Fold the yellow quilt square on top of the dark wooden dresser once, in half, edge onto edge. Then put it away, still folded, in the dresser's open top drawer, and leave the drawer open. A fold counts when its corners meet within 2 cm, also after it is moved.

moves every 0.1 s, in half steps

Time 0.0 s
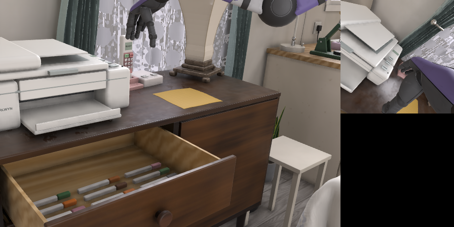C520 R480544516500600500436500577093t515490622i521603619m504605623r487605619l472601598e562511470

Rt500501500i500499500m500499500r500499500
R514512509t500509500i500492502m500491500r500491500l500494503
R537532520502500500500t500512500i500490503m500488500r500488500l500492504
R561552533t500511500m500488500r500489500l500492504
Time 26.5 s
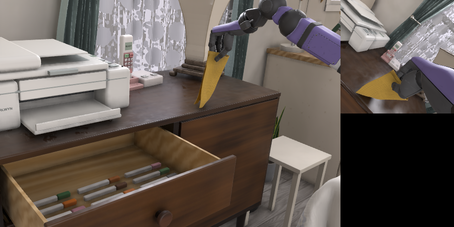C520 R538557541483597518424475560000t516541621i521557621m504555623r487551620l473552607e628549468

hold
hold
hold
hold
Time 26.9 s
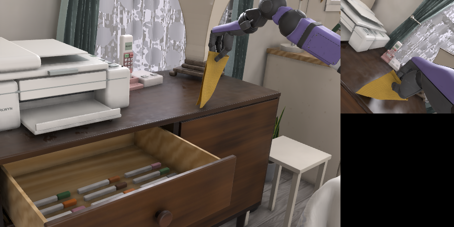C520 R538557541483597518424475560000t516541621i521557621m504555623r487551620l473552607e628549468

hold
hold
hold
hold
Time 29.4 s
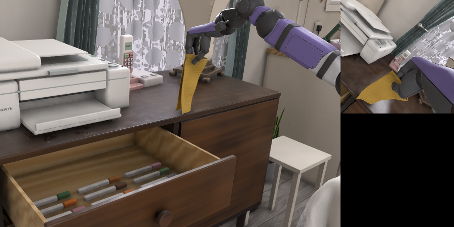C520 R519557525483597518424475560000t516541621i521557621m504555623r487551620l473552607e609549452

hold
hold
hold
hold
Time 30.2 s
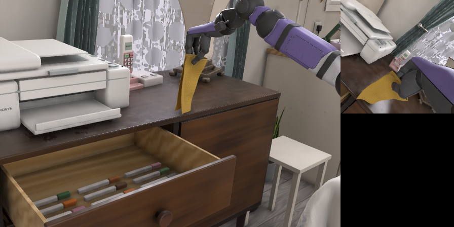C520 R519557524483597518424475560000t516541621i521557621m504555623r487551620l473552607e609549452

hold
hold
R497500472504488496500
R494502442508478494500
R493504420510470494500
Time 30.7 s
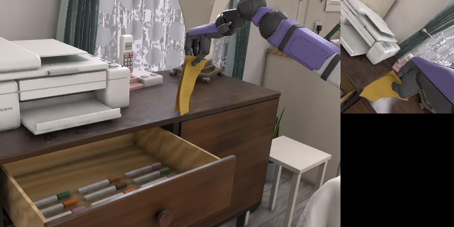C520 R519558517484597520418475552000t516541621i521557621m504555623r487551620l473552607e611549450

R489504420508468496500
R485504421506464498500
R479508425504464500500
R478510439500468502500
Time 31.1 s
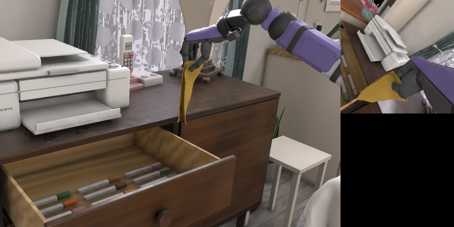C520 R516558502480596521408474530000t516541621i521557621m504555623r487551620l473552607e615549447

R480512453496474502500
R481510463494476504500
R481510465494478504500
R479512465492478504500
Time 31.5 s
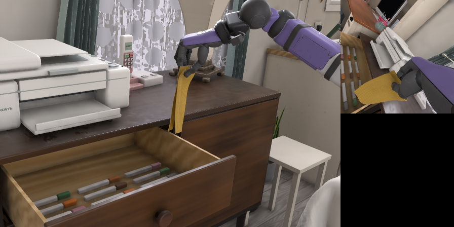C520 R512560494475596514405473516000t516541621i521557621m504555623r487551620l473552607e612549450

R477512467492476504500
R475510467492476504500
R473512463492474502500
R456520448492470502500
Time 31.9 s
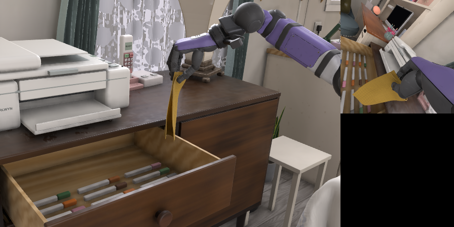C520 R507563486472596504404472501000t516541621i521557621m504555623r487551620l473552607e608549454

R437528433492464504500
R423534423494466504500
R417534427496470504500
R415536429498476502500
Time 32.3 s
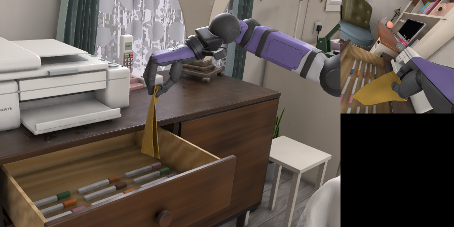C520 R492569471470595494407470480000t516541621i521557621m504555623r487551620l473552607e601547457

R411536432498480504500
R411536432498482504500
R409538434500482504500
R409536434500482504500
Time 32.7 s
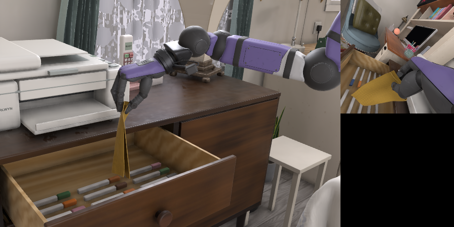C520 R474577457470595489411468468000t516541621i521557621m504555623r487551620l473552607e590544458

R409536434500482504500
R409536434500484504500
R410540436500484502500
R428550445502484500500
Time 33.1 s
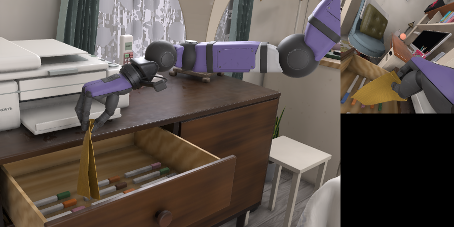C520 R457585443470594485416467458000t516541621i521557621m504555623r487551620l473552607e574538458

R451562464502486500500
R494572492502492498500
R531574519502498496500
R555574532504500496500
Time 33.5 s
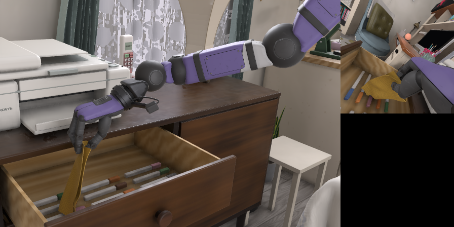C520 R457598443473595485417469453000t516541621i521557621m504555623r487551620l473552607e566533459

R557574534504500496500
R555572532502500496500
R555570534
R557568532
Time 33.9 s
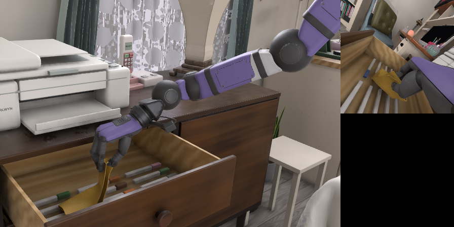C520 R468613449475596486417471453000t516541621i521557621m504555623r487551620l473552607e571536461

R555564532
R555562534500500502500
R555558534498500504500
R557546534498500504500
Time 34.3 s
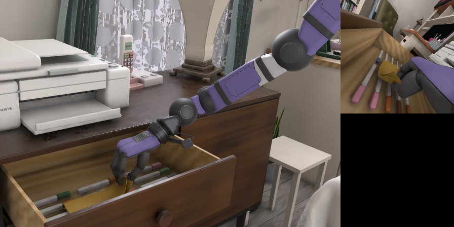C520 R479625456473595485417469453000t516541621i521557621m504555623r487551620l473552607e574536466

R555532532498500504500
R553524530498500504500
R547518526498500504500
R527508517
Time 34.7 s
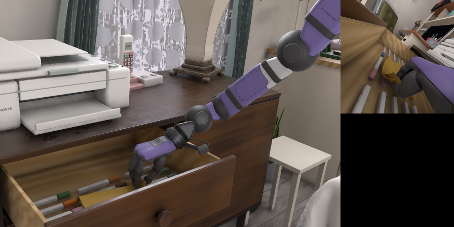C520 R489629462470594484418466454000t516541621i521557621m504555623r487551620l473552607e578537470

hold
R498498502
hold
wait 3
Rt499503499i500498500m500499499r500502500l500502500
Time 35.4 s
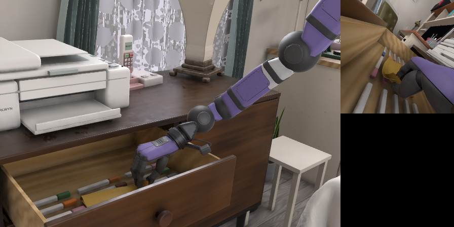C520 R489629463470594484418466454000t516541621i521557621m504555623r487551620l473552607e579537470

R502500502t499496500i500502501m500504500r500510501l500505501
R506500502t499492501i500505501m500508500r500512500l498511501
R508502504t499493501i501504501m500506500l500507501
R512502504t499492501i500506501m500507500r500507499l500508500
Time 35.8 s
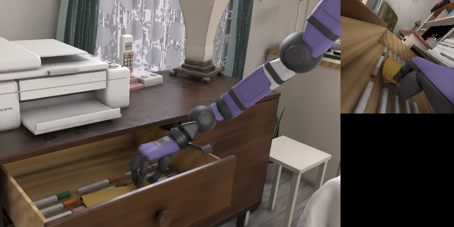C520 R490629463470594484418466454013t515534622i521561623m504561623r487562620l472561608e580538470

R514500509502500498500t500496500i500503500m500503500r500503499l501505500
R520498511502500494500t500493500i500506500m500506500r500506500l500508500
R524498513504500490500t500497500i500502500m500502500r500502500l500504500
R523492517506500488500t500493500i500507500m500507500r500507500l500508500
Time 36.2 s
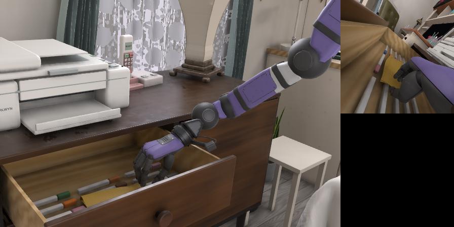C520 R494629466474596486417471453024t515528622i521567623m504567623r487567620l472569608e585540468

R527486515506500488500t500497500i500503500m500503500r500503500l500504500
R520468511506500488500t500492500i500509500m500509500r500508500l500509499
R512448506506502488500t500497500i500503500m500503500r500503500l500503500
R502426500504504490500t500493500i500507500m500507500r500507500l500506499
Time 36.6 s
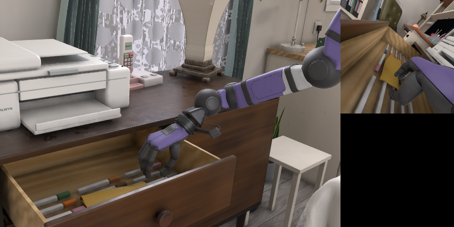C520 R498623468481598490415479452037t515522622i521574623m504574623r487574620l472576607e593544463

R500414500502508494500i500504500
R494406498500512500500
R492402494500514502500
R490400494500514502500
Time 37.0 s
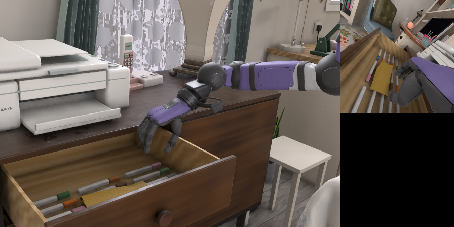C520 R497602467482598493411481460045t515518622i521577623m504578623r487578620l472579607e599547458

R490404496500514504500
R492418496498514504500
R496438496498510502500
R496466498500506500500
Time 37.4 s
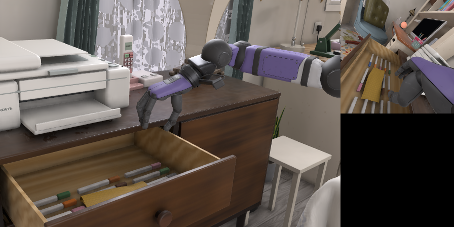C520 R496587466480598494408479467045t515518622i521577623m504578623r487578620l472579607e601547456

R498488500
R500500498
hold
hold
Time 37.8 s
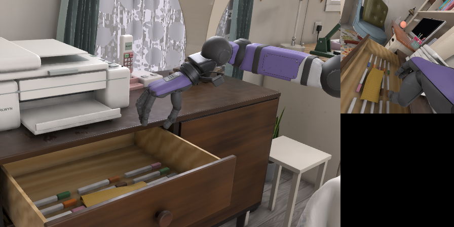C520 R496587466480598494408479468045t515518622i521577623m504578623r487578620l472579607e601547456

hold
hold
hold
hold
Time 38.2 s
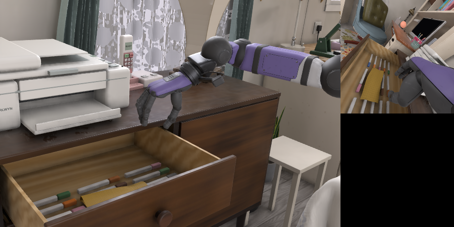C520 R496587466480598494408479468045t515518622i521577623m504578623r487578620l472579607e601547456

hold
hold
hold
hold
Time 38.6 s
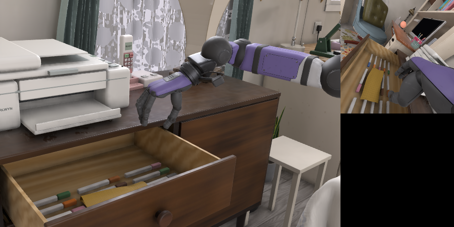C520 R496587466480598494408479468045t515518622i521577623m504578623r487578620l472579607e601547456

done
